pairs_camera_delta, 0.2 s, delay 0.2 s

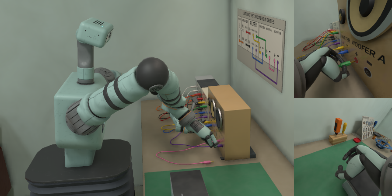R 229 166 1187, 45 72 53, 47 31 -83, 12, tips 14 23 90, 14 56 92, 5 37 62. L 295 170 1630, 73 60 34, 4 46 -89, 2, tips 14 -29 89, 15 -48 92, 6 -38 53. Base. Camera 1562, -9 -94 -33

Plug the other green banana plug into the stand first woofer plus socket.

R: grip=+1 thumb thumb_x=+0 thumb_y=+0 thumb_z=+0 index index_x=+0 index_y=+0 index_z=+0 middle middle_x=+0 middle_y=+0 middle_z=+0 | L: position x=+6 y=-1 z=-1 rotation rx=+0.0 ry=+0.0 rz=-0.1 grip=-2 thumb thumb_x=+1 thumb_y=-5 thumb_z=-2 index index_x=+1 index_y=+6 index_z=-3 middle middle_x=+0 middle_y=+0 middle_z=+0 | base forward=+0 left=+0 turn_left=+0.0
